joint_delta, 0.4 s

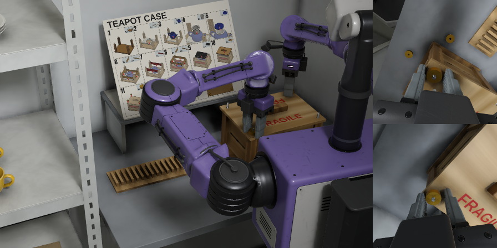R joints 121 -7 0 46 29 -88 152, 661 -174 173, 1 0 -100, -86 51 -1, 34. L joints 105 22 82 95 -44 -105 -138, 474 22 171, 0 0 -100, 88 47 0, 34. Torso joints 730. Base. Camera -871 628 1133, 80 -24 -54, -28 -96 1

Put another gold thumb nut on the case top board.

R517502504500506478506500 L519503502500523488523500 B500500500
